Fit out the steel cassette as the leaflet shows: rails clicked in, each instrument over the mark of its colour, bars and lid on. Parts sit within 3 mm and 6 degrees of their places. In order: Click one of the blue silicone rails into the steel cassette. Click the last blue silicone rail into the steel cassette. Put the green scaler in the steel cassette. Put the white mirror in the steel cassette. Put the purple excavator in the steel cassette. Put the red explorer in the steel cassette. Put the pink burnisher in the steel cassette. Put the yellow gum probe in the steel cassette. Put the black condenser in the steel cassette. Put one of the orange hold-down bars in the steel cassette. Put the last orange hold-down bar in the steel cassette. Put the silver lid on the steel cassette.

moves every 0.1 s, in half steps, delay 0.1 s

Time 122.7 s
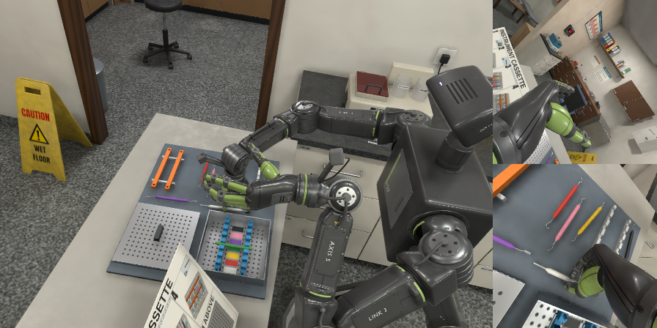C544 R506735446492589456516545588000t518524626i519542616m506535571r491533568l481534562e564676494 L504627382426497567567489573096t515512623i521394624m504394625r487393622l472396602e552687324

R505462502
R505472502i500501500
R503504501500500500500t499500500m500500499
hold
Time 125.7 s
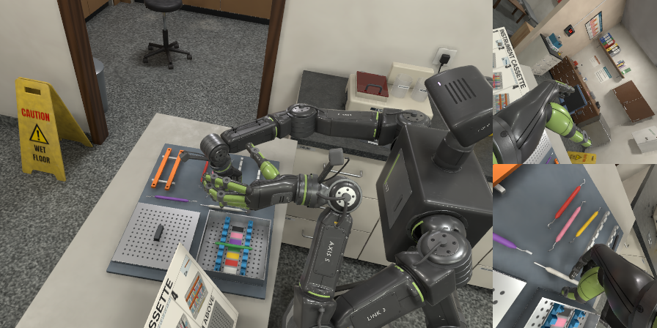C544 R505729447515587453525543587010t518513625i519541615m506536572r491533568l481534562e560672482 L504627381426497567567489573096t515512623i521394624m504394625r487393622l472396602e552687324

R503530501
R503532503
R503524503
R503512501
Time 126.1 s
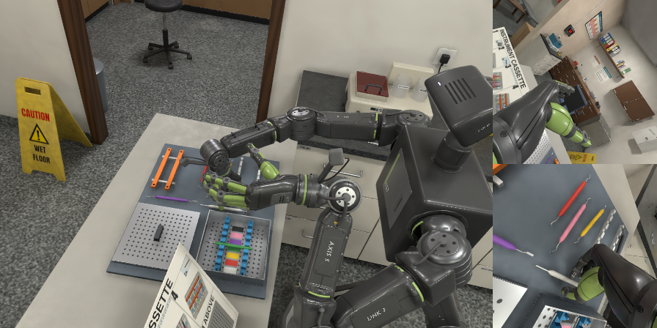C544 R505736447516587453525543587010t518513625i519541615m506536572r491533568l481534562e560675481 L504627381426497567567489573096t515512623i521394624m504394625r487393622l472396602e552687324

R503502501
Ri500501501
hold
Rt499509500
Rt498508500i500501501
Rt499507500
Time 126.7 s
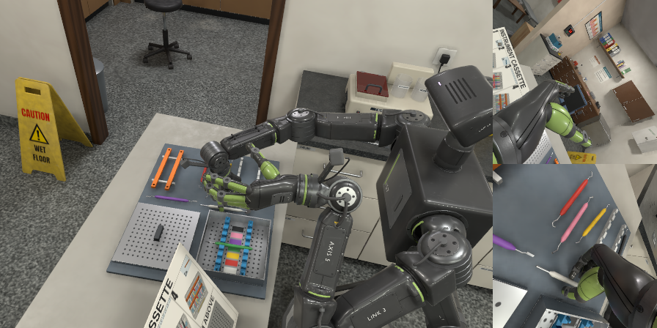C544 R505736447515587453525543587006t518517625i520541616m506536572r491533568l481534562e560675481 L504627381426497567567489573096t515512623i521394624m504394625r487393622l472396602e552687324

Rt500507500i500502501
hold
Rt501506500i500502501
hold
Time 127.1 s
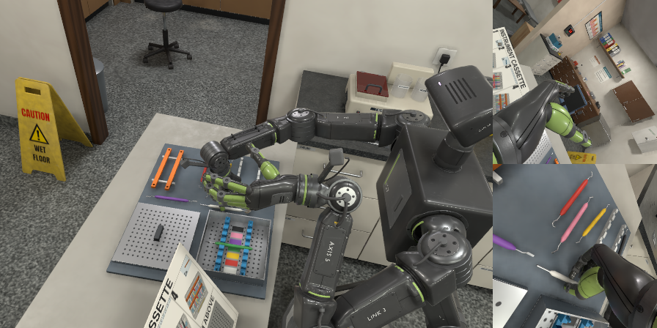C544 R505736447515587453525543587001t517522625i520542616m506536572r491533568l481534562e560675481 L504627381426497567567489573096t515512623i521394624m504394625r487393622l472396602e552687324

Rt502505500i500501501
Rt503504500i500500501
hold
Ri500499499
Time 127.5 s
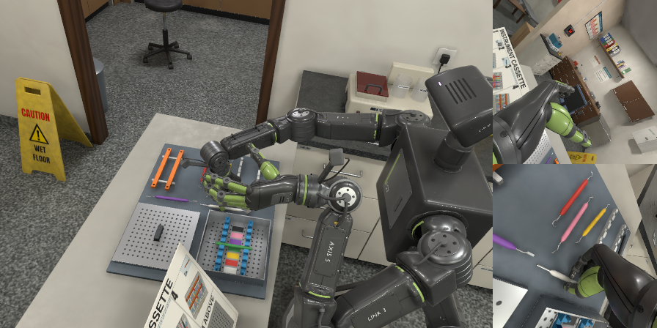C544 R505736446515587453525543587001t518523626i520542617m506536572r491533568l481534562e560675481 L504627381426497567567489573096t515512623i521394624m504394625r487393622l472396602e552687324

Ri500499499
hold
R503498503
R503492503i500500499
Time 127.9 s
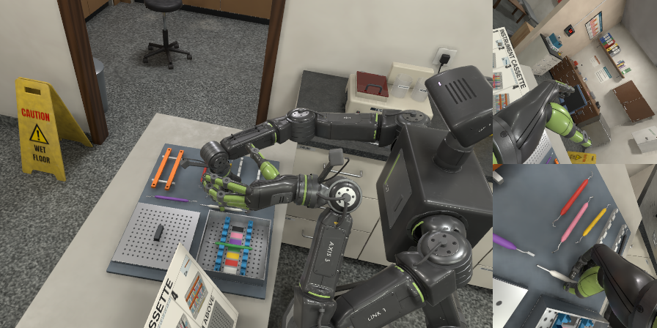C544 R505736446515587453525543587001t518522626i520541616m506536572r491533568l481534562e560675481 L504627381426497567567489573096t515512623i521394624m504394625r487393622l472396602e552687324

R502482504
R503468501
R503458501i500498499
R503464501
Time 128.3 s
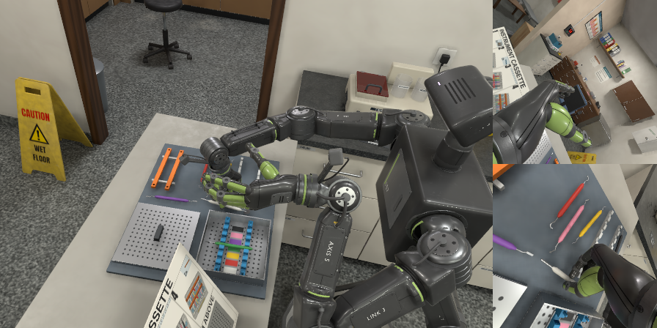C544 R505730447515587453525543587000t519524626i519542616m506536572r491533568l481534562e560673482 L504627382426497567567489573096t515512623i521394624m504394625r487393622l472396602e552687324

R503474501
hold
hold
R504498500
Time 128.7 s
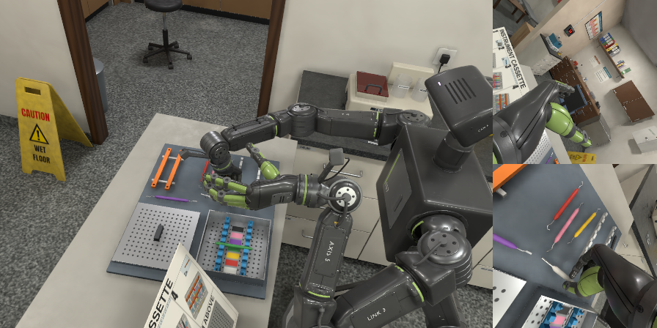C544 R505727447515587453525543587000t520524626i519542616m506535572r491533568l481534562e560671483 L504627381426497567567489573096t515512623i521394624m504394625r487393622l472396602e552687324

hold
R503494501500498500500
R503482501502490499500
R501468497504478500500e492470486
R500464485509464500500e493468475
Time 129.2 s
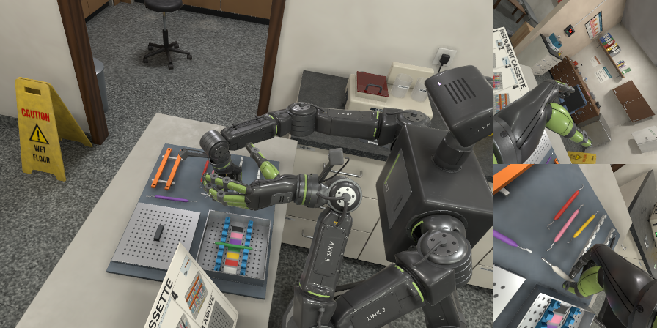C544 R505724447519588456518541589000t520523626i519542616m506535572r491533568l481534562e559668482 L504627382426497567567489573096t515512623i521394624m504394625r487393622l472396602e552687324

R501466473511454500500e490468461
R504478463511452500500e490470456
R503484462509452500500e494478461
R504490463510452502500e493486464
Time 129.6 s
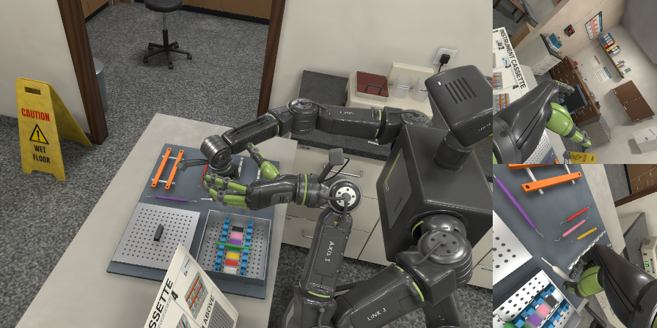C544 R505719440532590472485534593000t520523626i519542616m506535572r491533568l481534562e557662474 L504627381426497567567489573096t515512623i521394624m504394625r487393622l472396602e552687324

R505492465510452502500e498488470
R505494465509452505500
R505496465509452505500
R507498466509452505500
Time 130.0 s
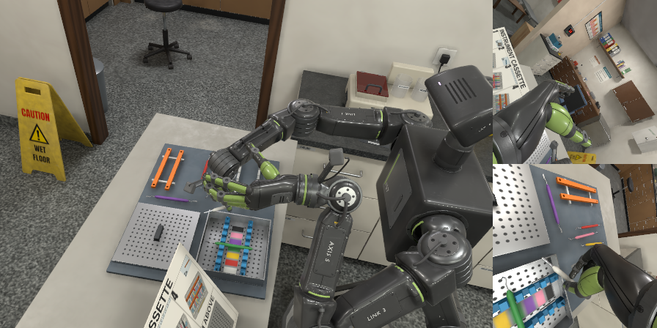C544 R506718433537593492451526583000t520523626i519542616m506535572r491533568l481534562e557660469 L504627381426497567567489573096t515512623i521394624m504394625r487393622l472396602e552687324

R505496467508454508500
R506498469508454508500
R508498468506452508500
R509498470506452508500e499506503
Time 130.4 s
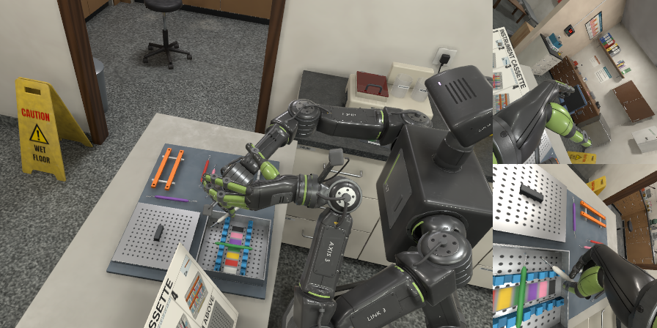C544 R507718426531594511423518561000t520523626i519542616m506535572r491533568l481534562e557658468 L504627381426497567567489573096t515512623i521394624m504394625r487393622l472396602e552687324

R507498471506452508500e499512507
R507498471504452509500e500508509
R507496471504452509500e500502511
R510498472502452510500e499504513
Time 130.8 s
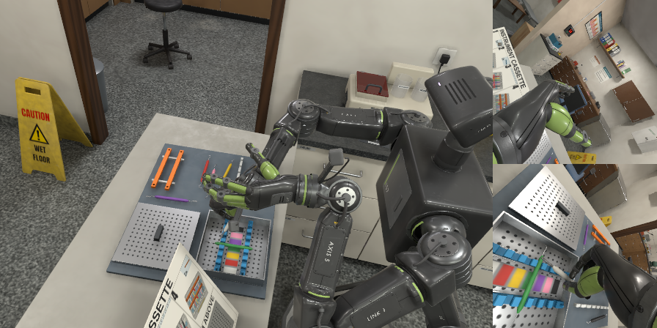C544 R507718419518595524405511530000t520523626i519542616m506535572r491533568l481534562e557660470 L504627381426497567567489573096t515512623i521394624m504394625r487393622l472396602e552687324

R510498472502452510500e499502518
R508498473500452511500
R508498473500452511500
R509498474498452510500
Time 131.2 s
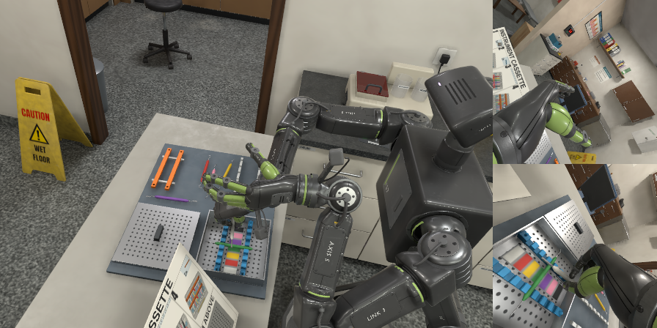C544 R508718414503596529400504498000t520523626i519542616m506535572r491533568l481534562e557660473 L504627381426497567567489573096t515512623i521394624m504394625r487393622l472396602e552687324

R509498474498452510500
R509498474498454510500
R508498473496452511500
R508498473494452511500e506500528
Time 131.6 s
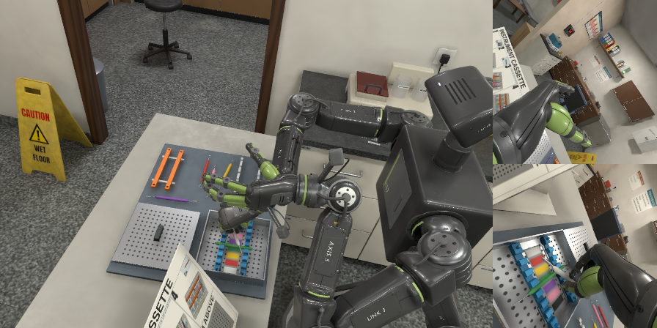C544 R509718407486595526407496463000t520523626i519542616m506535572r491533568l481534562e558660478 L504627381426497567567489573096t515512623i521394624m504394625r487393622l472396602e552687324

R509500474493452509500
R509498474495452509500
R508500473492452508500
R507502471492452508500
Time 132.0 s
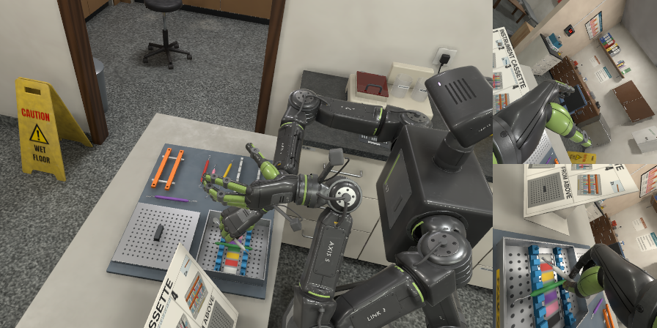C544 R510718400470595512431487429000t520523626i519542616m506535572r491533568l481534562e559661485 L504627381426497567567489573096t515512623i521394624m504394625r487393622l472396602e552687324

R505502472492452506500
R504504470492452506500e503494512
R506506469490452507500e498486501
R508510468491454504500e497484493
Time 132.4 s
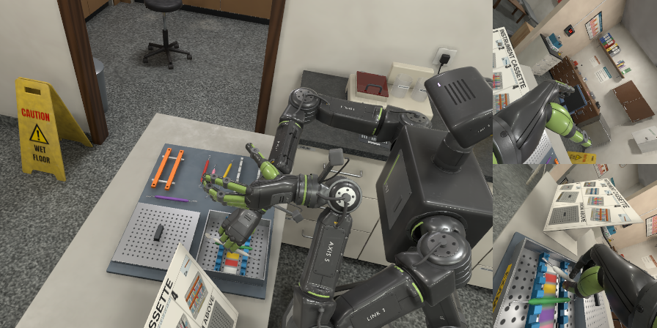C544 R510720393464593497458481411000t520523626i519542616m506535572r491533568l481534562e560661487 L504627381426497567567489573096t515512623i521394624m504394625r487393622l472396602e552687324

R505514472490458502500e494482481 Le504498498
R502516475492472501500e496498480
R502514480494486502500e497518484
R506510489
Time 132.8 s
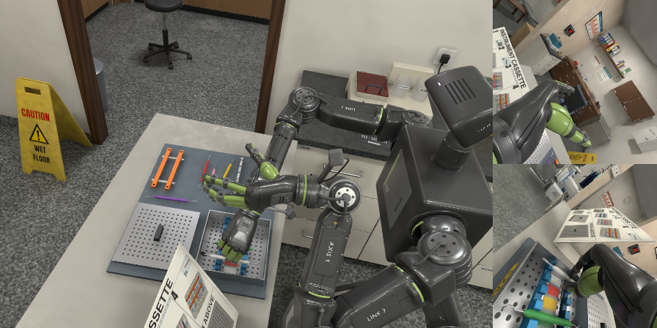C544 R511724386465592482483475405000t520523626i519542616m506535572r491533568l481534562e559660484 L504627381426497567567489573096t515512623i521394624m504394625r487393622l472396602e552687324

hold
hold
hold
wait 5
R506508499500498500500
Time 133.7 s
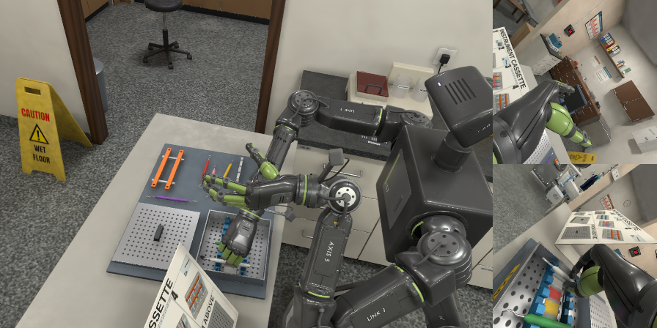C544 R511724385465592482483475405000t520523626i519542616m506535572r491533568l481534562e559661483 L504627381426497567567489573096t515512623i521394624m504394625r487393622l472396602e552687324

R508516499499496498500
R508520499
R504518500
R503516503
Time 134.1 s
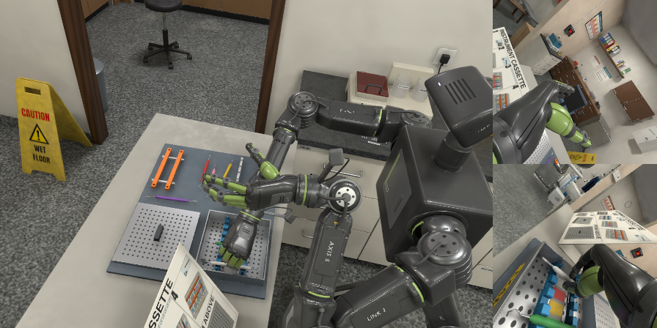C544 R512728384467592481485475404000t520523626i519542616m506535572r491533568l481534562e559664482 L504627381426497567567489573096t515512623i521394624m504394625r487393622l472396602e552687324

R503510503
R503506503
Rt499503500i500499500
Ri500498500
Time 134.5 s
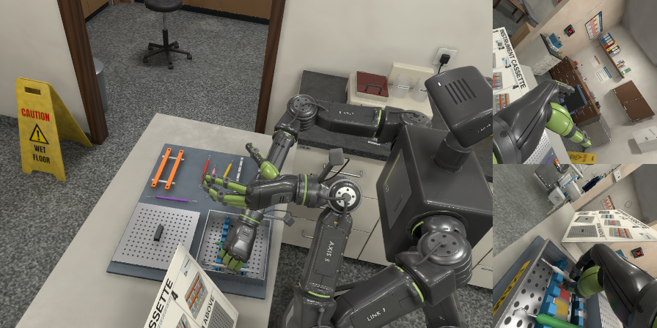C544 R512730385466592481485475404000t519524626i519542616m506535572r491533568l481534562e559665482 L504627381426497567567489573096t515512623i521394624m504394625r487393622l472396602e552687324

R503498501t498503500
Rt498503499i501497499
Ri501496498
hold
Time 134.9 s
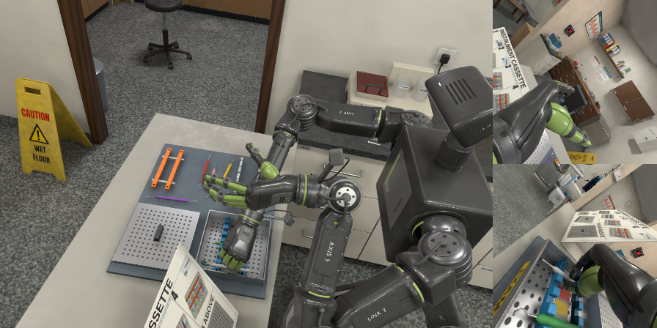C544 R512730385467592481485475404000t518524626i520542617m506535572r491533568l481534562e559664482 L504627381426497567567489573096t515512623i521394624m504394625r487393622l472396602e552687324

hold
Rt499492500
Rt501490500i499497498
Rt503489500
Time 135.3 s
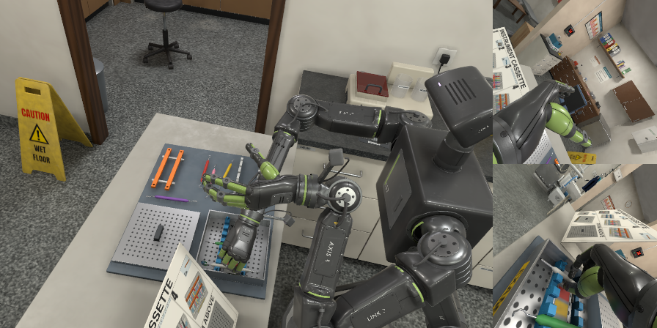C544 R512730384466592481485475404004t518520626i521542617m506535572r491533568l481534562e559665482 L504627381426497567567489573096t515512623i521394624m504394625r487393622l472396602e552687324

Rt505489500
Rt505489500
Rt505489499
Rt503489499
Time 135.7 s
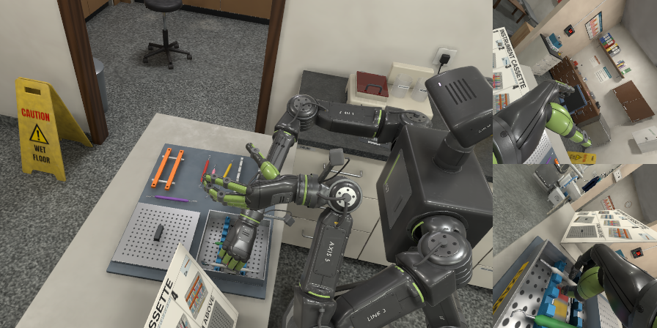C544 R511729384466592481485475404011t520512626i520540616m506535572r491533568l481534562e559664482 L504627381426497567567489573096t515512623i521394624m504394625r487393622l472396602e552687324

Rt501490499
Rt499494499
Rt498497500
Rt496502500
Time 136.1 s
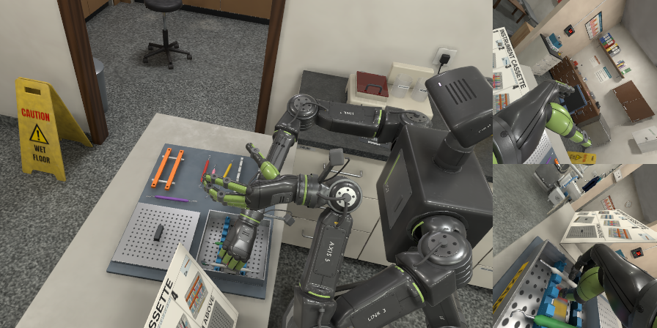C544 R512729384466592481485475404015t520507625i520539615m506535572r491533568l481534562e559664482 L504627381426497567567489573096t515512623i521394624m504394625r487393622l472396602e552687324

Rt496505501
Rt496506500
Rt501504501
Rt502501500
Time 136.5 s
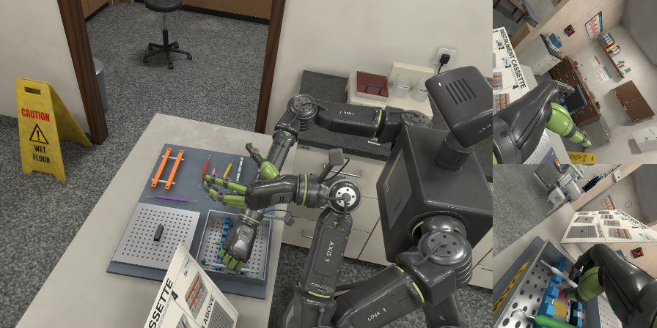C544 R512729384466592481485475404011t516512625i520540615m506535572r491533568l481534562e559664482 L504627381426497567567489573096t515512623i521394624m504394625r487393622l472396602e552687324

R503502503t503500500 L504498498
R503498501t502499500 L504498494
R503484501 L505496491
R503468501500502500500 L506496489
